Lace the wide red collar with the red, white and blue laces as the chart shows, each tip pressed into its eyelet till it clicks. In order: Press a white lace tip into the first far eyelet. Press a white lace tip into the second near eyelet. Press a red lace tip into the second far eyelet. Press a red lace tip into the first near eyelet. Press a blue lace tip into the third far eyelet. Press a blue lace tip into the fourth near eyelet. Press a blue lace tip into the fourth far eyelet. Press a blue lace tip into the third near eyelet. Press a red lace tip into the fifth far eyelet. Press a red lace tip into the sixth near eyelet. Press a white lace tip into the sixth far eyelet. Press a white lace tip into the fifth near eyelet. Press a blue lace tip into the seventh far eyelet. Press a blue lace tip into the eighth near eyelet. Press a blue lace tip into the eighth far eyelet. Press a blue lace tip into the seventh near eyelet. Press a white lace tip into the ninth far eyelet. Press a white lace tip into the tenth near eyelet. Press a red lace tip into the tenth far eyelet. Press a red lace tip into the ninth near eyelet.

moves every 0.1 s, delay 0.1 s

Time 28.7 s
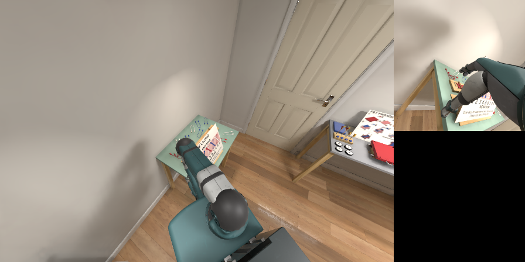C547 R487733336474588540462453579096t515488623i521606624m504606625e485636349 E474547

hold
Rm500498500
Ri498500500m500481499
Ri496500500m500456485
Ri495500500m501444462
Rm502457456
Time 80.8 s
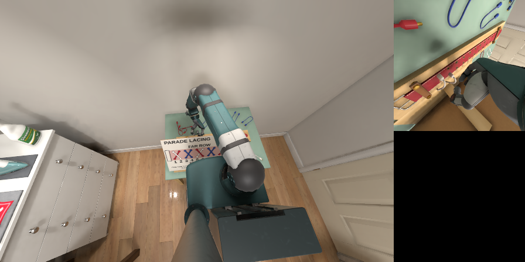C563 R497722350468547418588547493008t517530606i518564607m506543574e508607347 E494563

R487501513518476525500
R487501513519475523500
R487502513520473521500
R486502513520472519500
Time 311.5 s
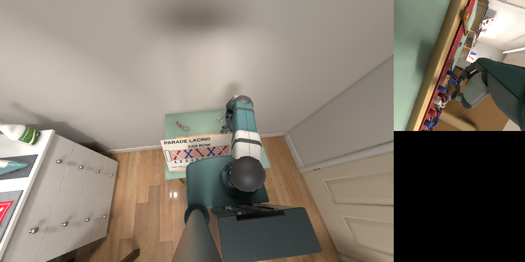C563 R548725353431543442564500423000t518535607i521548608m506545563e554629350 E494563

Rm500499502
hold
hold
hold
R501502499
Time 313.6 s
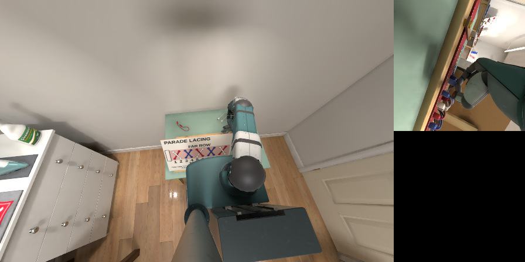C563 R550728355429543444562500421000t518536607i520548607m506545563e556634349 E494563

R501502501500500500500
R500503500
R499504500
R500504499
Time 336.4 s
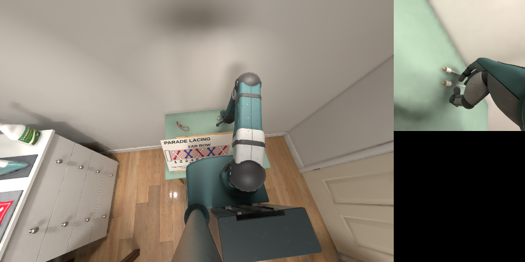C563 R557736397526597505480500598010t518529606i518564608m507544574e551598351 E494563

R500514500t500502500i501495500
R500510500i501495500
R500506499t500503500i500495500
Rt500503500i500495500
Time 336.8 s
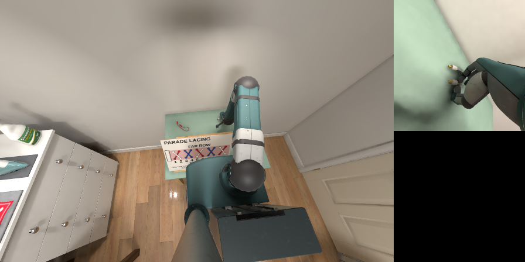C563 R557742397526597505480500598003t518533606i519558608m507544574e551603352 E494563

Rt500504500i500496500
Ri500496500
Rt500503500i500496500
Rt500503500
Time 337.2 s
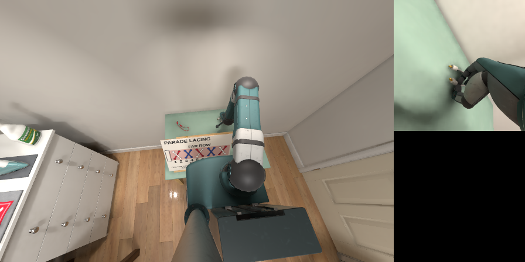C563 R557742398526597506480500598000t517537606i519552607m507544574e551603352 E494563

Rt500504500i500496500
Rt500505500i500501501
Rt500501499i500499500
Rt501504497i501497498m500500499
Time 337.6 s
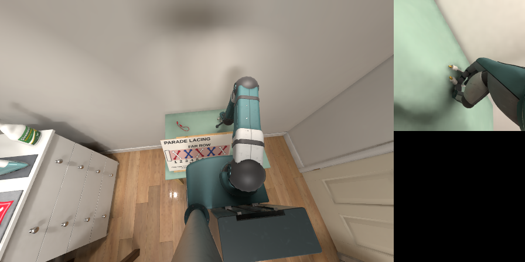C563 R557742398526597506480500598000t517538607i519551608m507544574e551603352 E494563

Rt501506496i501494497m500500497
R500500500t501508495i501492496
R500498499t501508496m500500497
R500492499i501493496m500500497
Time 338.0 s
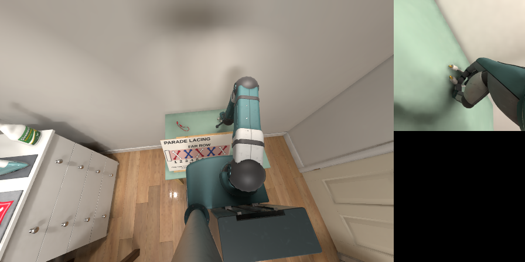C563 R557742397526597505480500598000t518538607i520551607m507544572e551603352 E494563

R500487500m500500497
R500482500t500506497i496496497m500500497
R500481500t501503499i496498499m500500497
R500487500m500500497
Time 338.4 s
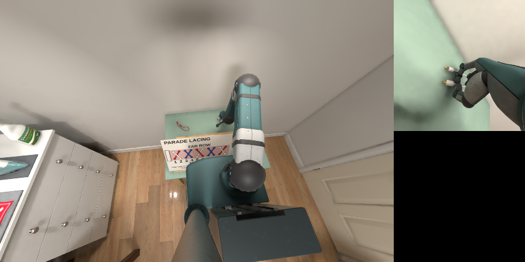C563 R557737397526597506480500598000t517539606i523550608m507544568e551598351 E494563

Ri500497498
Rt502504498
Ri500497498
hold
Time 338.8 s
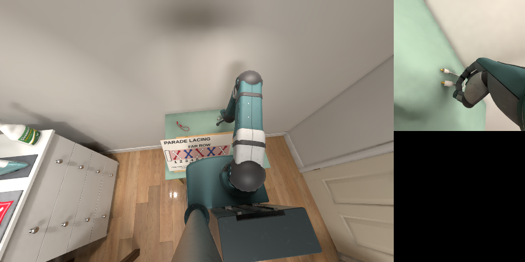C563 R557733397526597505480500598000t517540606i520550607m507544565e550595351 E494563

Rt501505498i501496498m500501499
R501500500t501505497i501495497m500501498
Rt502506497i501496497
Rt502507496i501495496
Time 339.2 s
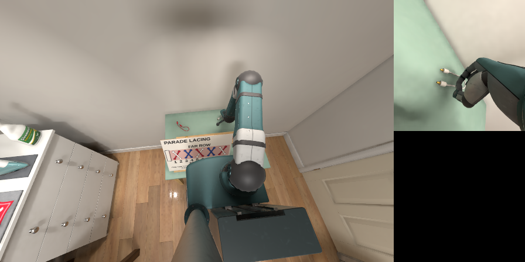C563 R557733397526597505480500598000t517540606i520550607m507545564e551595351 E494563

Rt502508496i501494496
hold
hold
Rm500500499
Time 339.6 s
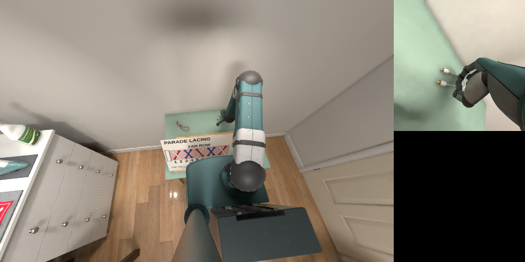C563 R557733397526597505480500598000t517541606i521550607m507545563e551595351 E494563

hold
hold
hold
hold
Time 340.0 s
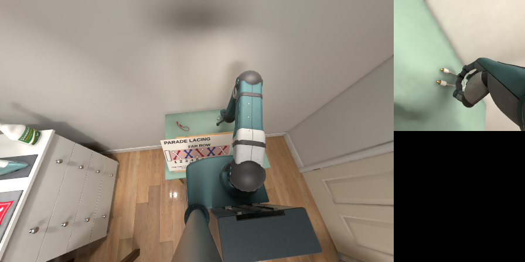C563 R557733397526597505480500598000t517541606i521550607m507545562e551595351 E494563

R503503500500501500500t501506497i499495497m500500501
R505505500t501499500i499501499m500499504
Rt501491500i498510500m500498508
Rt501488500i499517501m500499507
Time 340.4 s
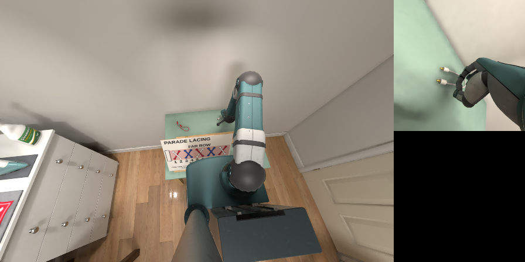C563 R558734397526597505481500598000t517540606i520550607m507545564e551596351 E494563

Rt500489501i497515501m499500506
Rt500493502m499501505
Rt500497500
R499501500i499500500
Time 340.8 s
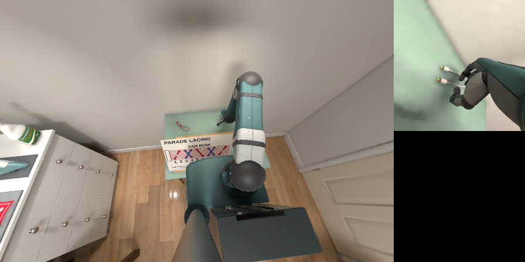C563 R558735397526597505481500598011t517529607i518567608m506543572e551596351 E494563

R494503497500499500500i500499500
R490504495500498500500
R492503496
hold
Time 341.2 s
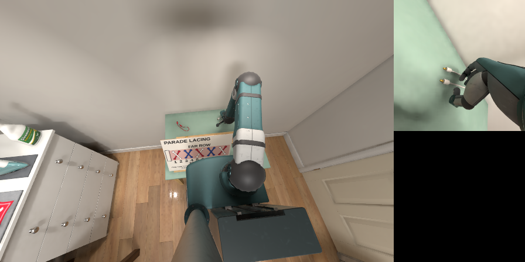C563 R556736396526597505480500598013t518528606i517567608m506544574e550597351 E494563

hold
hold
R500505500t500505500i501495500
R500510500
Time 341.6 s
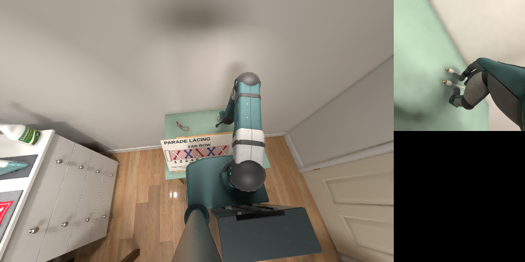C563 R555736396525597506479500598013t518528606i517567608m506544574e550597351 E494563

R500513500i501495500
R500514500i500495500
R500510499i500495500
R500506500t500497501i501495500
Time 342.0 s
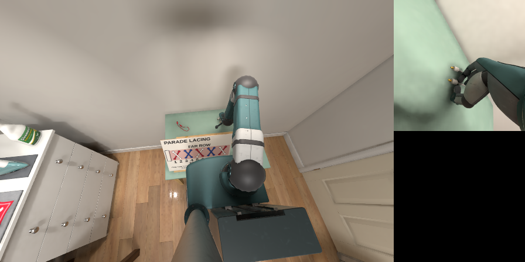C563 R555742396525597506479500598004t518533606i518560608m506544574e550602352 E494563

Rt500496500i501495500
Ri501495500
hold
Ri500496500
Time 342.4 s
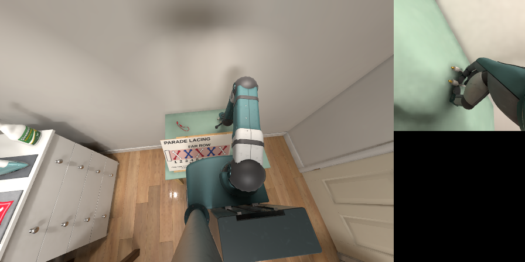C563 R555742397525597506479499598005t518529606i519555607m506544574e550603352 E494563

Ri500496500
hold
Rt500502499i500500501
Rt500505499i500498499m500500498
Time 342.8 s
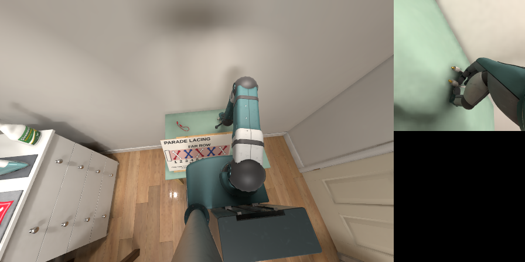C563 R555742396525597506479499598004t518529606i519552607m506544574e550603352 E494563

Rt501508498i501496498m500500497
Ri501495497
R500500498t501506498i501495498m500500497
R500498498i501495498m500500497
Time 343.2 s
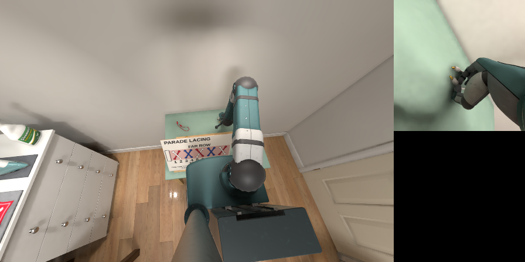C563 R555742396525597506479499598000t518535605i520550605m506544571e550603352 E494563

R500492499t500505498i501494498m500500497
R501486500t500503499i500496499m500500497
R501481501t500502499i500497499m500500497
R500481500m500500497
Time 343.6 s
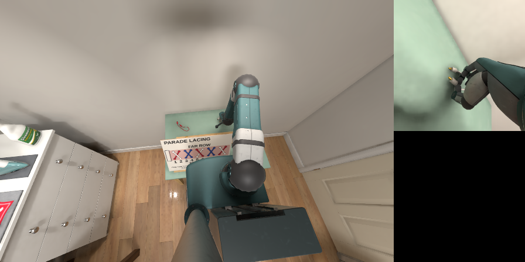C563 R555738396525597506479500598000t518535606i520550607m506544567e550600352 E494563

R500487500t500503499i500496499m500501498
hold
hold
Rt500504498i501496498
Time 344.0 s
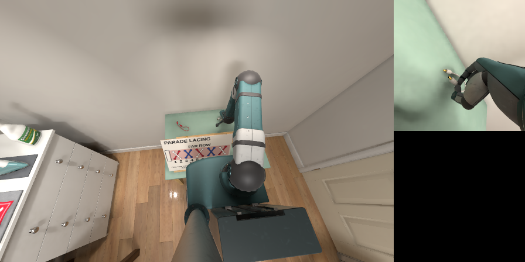C563 R555734396525597506479500598000t518535607i519550608m506545565e550595351 E494563

R499498500
R496485501500499500500
R492469503499499501500
R485455507494503505500
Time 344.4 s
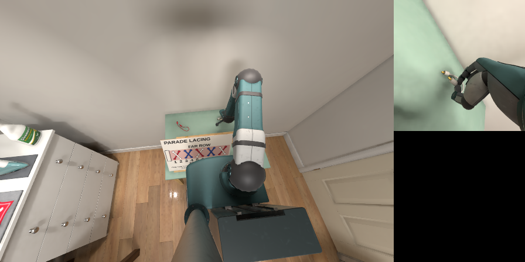C563 R554730396525597506479500598000t518535607i520549608m506545565e549593350 E494563

R480448511489508510500t500505498
R478443513486511511500i500495497
R480440511485512511500t501506497i501494496m500500499
R488439507484514510500t500507497
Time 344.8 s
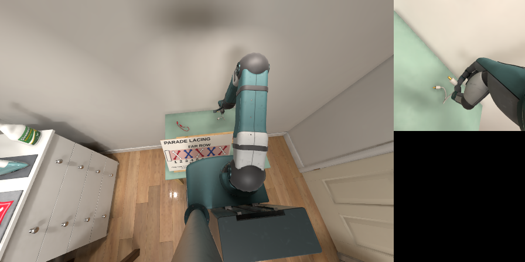C563 R546708400512599489489513599000t518535607i519549607m506545565e545573344 E494563

R496440504484517509500t501508496i502493495m500500498
R502448499484519508500
R506459494484520507500
R511473487484521506500
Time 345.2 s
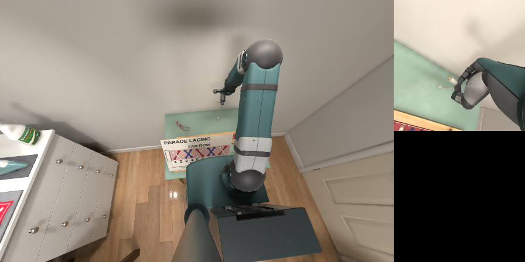C563 R544685400495594467510533594000t518535607i520549607m506545563e543558334 E494563

R516484479484523505500
R523493470484525505500
R528498462484526504500
R534500452485528503500
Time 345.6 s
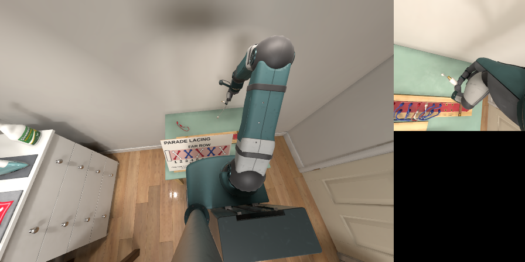C563 R550678389474584452536554576000t518535606i520549607m506545563e547555330 E494563

R539500444485531503500
R544500436484535503500
R547500430483537503500
R547501429483539503500
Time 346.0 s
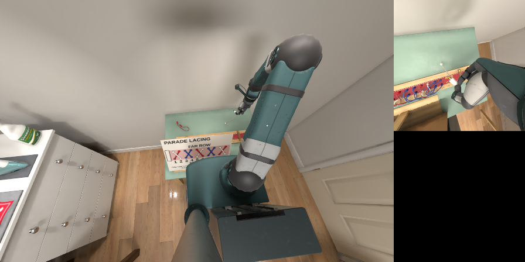C563 R566678364448572454561569538000t518535606i520549607m506545563e558551324 E494563

R543501432484540503500
R537500440483539504500
R531500449483537504500
R525501459483534504500
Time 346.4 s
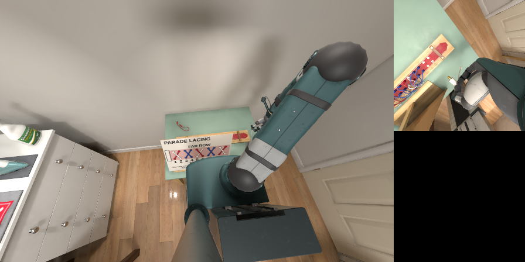C563 R584677337423560476564576484000t518535606i520549607m506545563e574549314 E494563

R520503466482531505500
R515516474482527505500
R508531484481523505500
R492541504481513504500
